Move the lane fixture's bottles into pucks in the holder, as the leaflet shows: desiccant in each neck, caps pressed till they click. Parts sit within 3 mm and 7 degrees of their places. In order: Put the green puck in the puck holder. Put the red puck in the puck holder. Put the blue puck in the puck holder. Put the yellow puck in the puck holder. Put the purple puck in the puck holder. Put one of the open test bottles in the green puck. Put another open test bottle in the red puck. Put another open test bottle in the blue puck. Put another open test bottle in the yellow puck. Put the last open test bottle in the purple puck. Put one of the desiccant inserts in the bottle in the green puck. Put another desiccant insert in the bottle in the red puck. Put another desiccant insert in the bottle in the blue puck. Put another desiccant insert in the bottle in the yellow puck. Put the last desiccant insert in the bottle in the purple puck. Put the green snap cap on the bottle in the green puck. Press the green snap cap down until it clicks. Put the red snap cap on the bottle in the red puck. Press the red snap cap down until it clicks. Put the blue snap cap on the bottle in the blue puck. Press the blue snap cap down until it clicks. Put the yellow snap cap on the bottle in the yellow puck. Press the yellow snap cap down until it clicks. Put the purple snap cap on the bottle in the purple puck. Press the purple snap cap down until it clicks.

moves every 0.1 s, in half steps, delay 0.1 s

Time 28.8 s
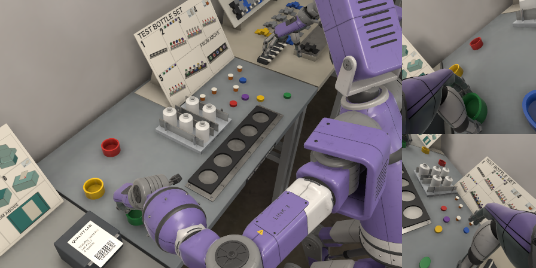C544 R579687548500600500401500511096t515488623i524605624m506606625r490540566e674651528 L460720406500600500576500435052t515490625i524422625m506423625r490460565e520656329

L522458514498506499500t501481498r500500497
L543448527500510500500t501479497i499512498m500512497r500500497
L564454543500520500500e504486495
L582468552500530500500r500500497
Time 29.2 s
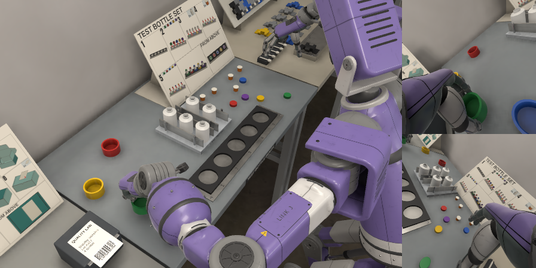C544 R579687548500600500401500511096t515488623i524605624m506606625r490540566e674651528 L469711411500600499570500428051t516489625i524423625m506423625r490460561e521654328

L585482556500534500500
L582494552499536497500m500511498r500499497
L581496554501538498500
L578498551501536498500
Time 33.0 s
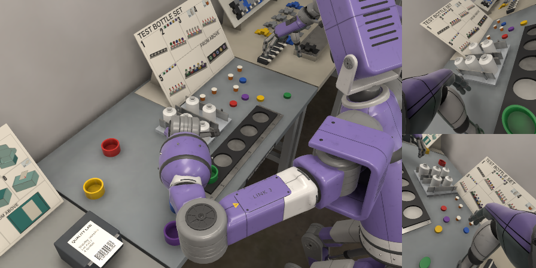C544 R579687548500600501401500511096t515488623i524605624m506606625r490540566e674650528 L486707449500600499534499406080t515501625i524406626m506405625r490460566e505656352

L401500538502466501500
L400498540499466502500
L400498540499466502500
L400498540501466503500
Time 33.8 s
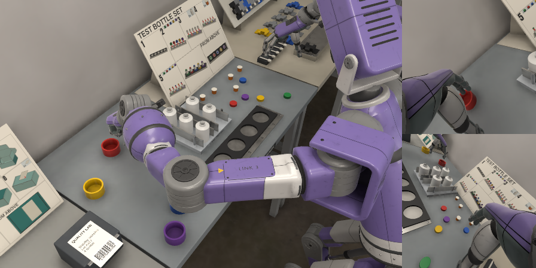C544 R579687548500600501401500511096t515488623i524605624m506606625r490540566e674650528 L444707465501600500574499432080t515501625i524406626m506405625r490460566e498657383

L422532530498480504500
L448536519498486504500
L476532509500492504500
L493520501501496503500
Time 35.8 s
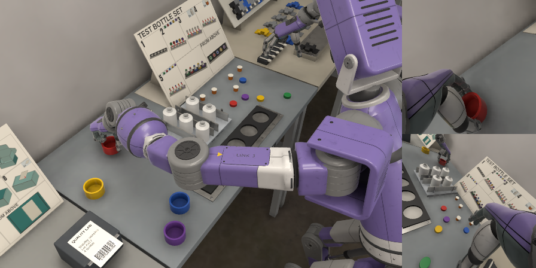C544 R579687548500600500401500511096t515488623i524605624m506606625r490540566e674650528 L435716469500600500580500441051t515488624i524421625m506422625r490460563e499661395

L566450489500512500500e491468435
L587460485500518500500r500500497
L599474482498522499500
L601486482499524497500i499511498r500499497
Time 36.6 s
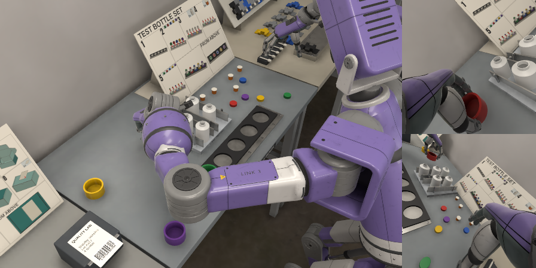C544 R579687548500600500401500511096t515488623i524605624m506606625r490540566e674650528 L473705463499600500558501419050t515488624i524422625m506423626r490458557e500655368

L606496482501532498500
L603494483501530498500r500499499e508492466
L605496484499530497500
L605498484499530497500
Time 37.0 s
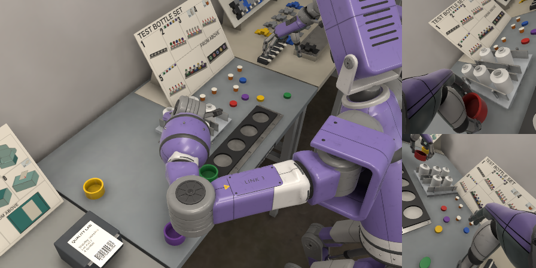C544 R579687548500600500401500511096t515488623i524605624m506606625r490540566e674650528 L496704459499600500538501408050t515488624i524422625m506423626r490457556e501655361

L602504485499526497500
L600514484498524499500
L589532486498522499500
L573546488501518498500
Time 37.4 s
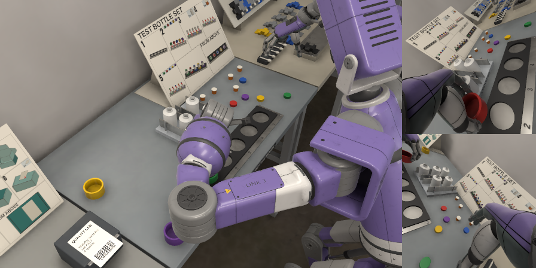C544 R579687548500600500401500511096t515488623i524605624m506606625r490540566e674650528 L517708456499600500521500402050t515488624i524422625m506423626r490457556e502657360

L544544493501512498500
L519534497
L506520501498504499500
hold
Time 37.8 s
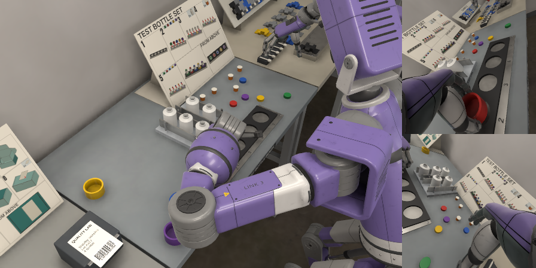C544 R579687548500600500401500511096t515488623i524605624m506606625r490540566e674650528 L523715455499600500515500401050t515488624i524422625m506423626r490457556e502661360

hold
hold
L497508501e499498502
L497518503e499502502
L499520502e499506502
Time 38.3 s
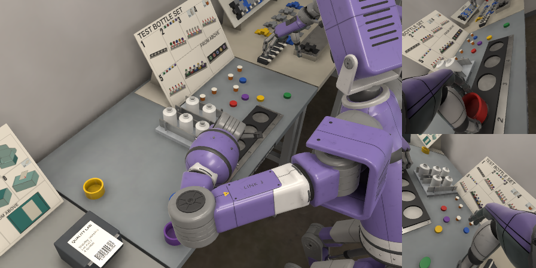C544 R579687548500600500401500511096t515488623i524605624m506606625r490540566e674650528 L523716455499600500515500401050t515488624i524422625m506423626r490457556e502661360

L500516500
L500512500
L500508500
hold
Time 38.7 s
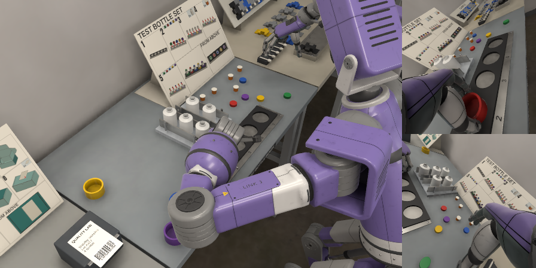C544 R579687548500600500401500511096t515488623i524605624m506606625r490540566e674650528 L522719456499600500515500401050t515488624i524422625m506423626r490457556e502662361

L500502500
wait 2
L500500500t500489499i499505499m500506498
Lt500499500i500500501m500501500
L500498500t500501500i500499500m500499500
Lt500501500i500499500m500498500
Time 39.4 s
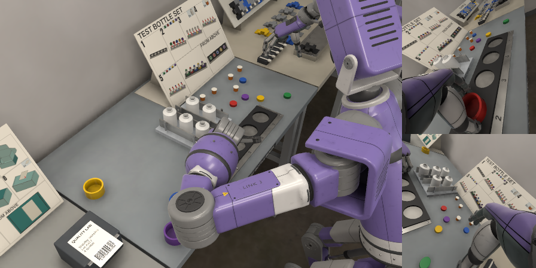C544 R579687548500600500401500511096t515488623i524605624m506606625r490540566e674650528 L523720456499600500515500401053t515490624i524421626m506422626r490457556e502662361

Lt500501500i500498500m500498500
L500498500t500502500i500497500m500497500
L500486500t500507500i500491500m500491500r500501504
L497470497t500512500i500487500m500486500r500501505
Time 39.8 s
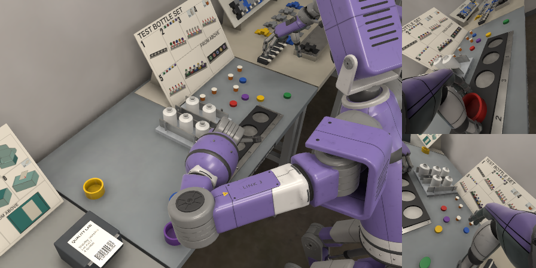C544 R579687548500600500401500511096t515488623i524605624m506606625r490540566e674650528 L522718456499600500515500401061t515493625i524417626m506417626r490457556e502661361

L484460480500496500500t500508500r500501506
L467458460500492500500r500501505
L451466438501488498500r500501505
L440480422501484498500
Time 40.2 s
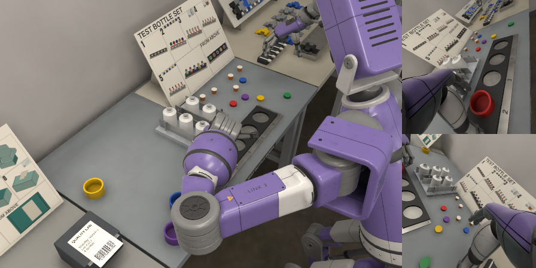C544 R579687548500600500401500511096t515488623i524605624m506606625r490540566e674650528 L516710447500600500520500402080t515501624i524406626m506406626r490459564e506657350

L435490418500480500500r500501502
L430496414500476500500i499499500
L432498414500476500500
L434502415500476500500
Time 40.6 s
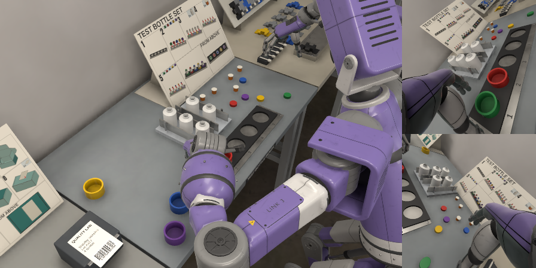C544 R579687548500600500401500511096t515488623i524605624m506606625r490540566e674650528 L502709429500600501536501407080t515501624i524406626m506406626r490460566e518654332

L438512421500480500500
L443522430498482499500
L462528451498488499500
L483528478500494500500
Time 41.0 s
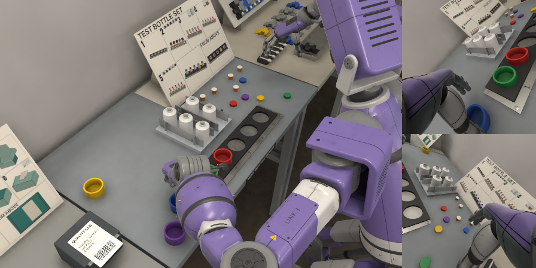C544 R579687548500600500401500511096t515488623i524605624m506606625r490540566e674650528 L491712415500600501547500412080t515501624i523405626m506406626r490460566e526653324

L494518493499498502500
hold
hold
hold
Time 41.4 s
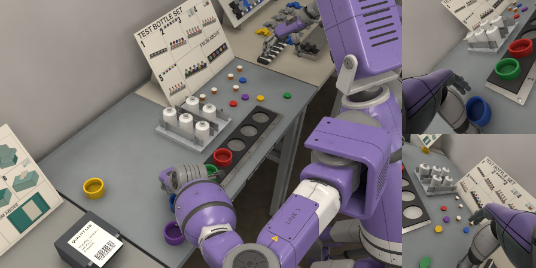C544 R579687548500600500401500511096t515488623i524605624m506606625r490540566e674650528 L490715414500600500548500412080t515501624i523405626m506406626r490460566e527653323

L502522501t500495500i500504500m500505500
L502542501t500489500i500509500m500511500
L500534500t500489500i500510500m500512500
L500512500t500489500i500510500m500512500
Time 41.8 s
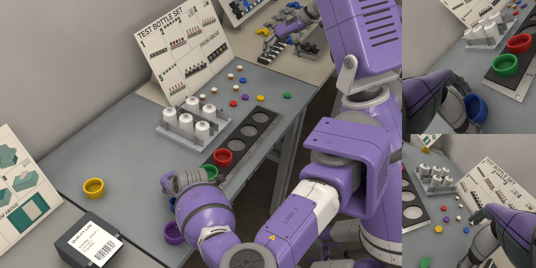C544 R579687548500600500401500511096t515488623i524605624m506606625r490540566e674650528 L490721414500600500548500412062t515492625i523414626m506416626r490460566e526654324

L500502500t500490500i500510500m500507500
Lt500497500i500509500m500505500
Lt500496500i500500499m500504499
L500498500t501487498i500502499m500507498r500500497
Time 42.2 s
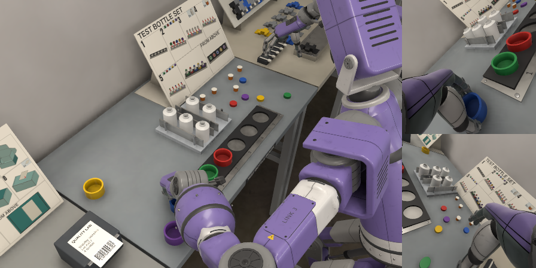C544 R579687548500600500401500511096t515488623i524605624m506606625r490540566e674650528 L490721414500600500548500412053t515489625i524421626m506421626r490460566e526654324

L500488500t501479497i499505499m500509497
L503474503r500500497
L516458520t500479497i499510499m500514497r500500497
L529446539r500500497
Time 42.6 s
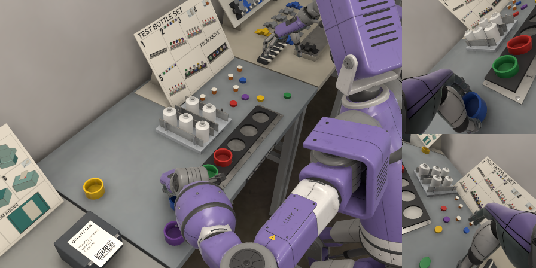C544 R579687548500600500401500511096t515488623i524605624m506606625r490540566e674650528 L491716416500600500548500412051t516486624i523420625m506420625r490460562e526653324

L544448560498502499500r500500497
L557460575498504499500e448500550
L565474582500504500500m500513497r500499497
L565482587500504500500
